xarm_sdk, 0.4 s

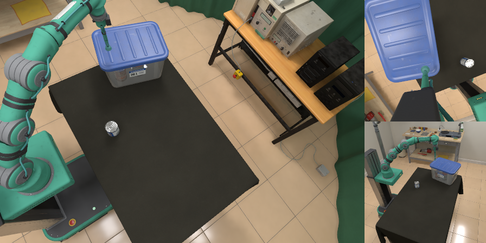R 651 364 328, 2 1 -100, -28 -96 -2, 40. Camera 435 -426 1259, 31 25 -92, 82 -56 13
arm.set_servo_cartesian([651.1, 364.0, 328.3, -179.1, -1.0, -16.3])
arm.set_gripper_position(850)

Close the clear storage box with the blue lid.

arm.set_servo_cartesian([650.3, 362.7, 329.2, -179.1, -0.9, -16.3])
